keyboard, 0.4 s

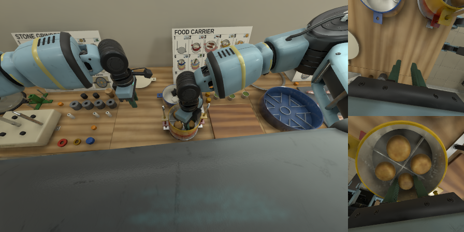R 73 467 227, 15 98 -12, 63 0 78, 38. L -171 410 306, 0 100 0, 5 0 -100, 27. Base. Head -6 60. Camera 556, 0 87 50, 100 0 0

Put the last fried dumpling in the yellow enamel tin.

R> d1 z15
